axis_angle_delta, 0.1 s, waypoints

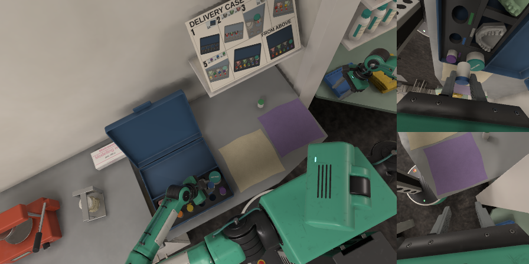R 422 -422 191, 7 42 -91, 98 -18 0, 52. L 330 277 124, 5 -57 -82, 100 10 0, 29. Base. Camera 56 272 1365, 39 -5 -92, -43 -89 -14

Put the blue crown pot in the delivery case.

right position: 0.0 0.0 0.0
left position: -3.2 1.8 -4.1; rotation: -0.90 0.03 -0.43 2.3; gripper: 2.4
base: -0.1 0.1 0.0
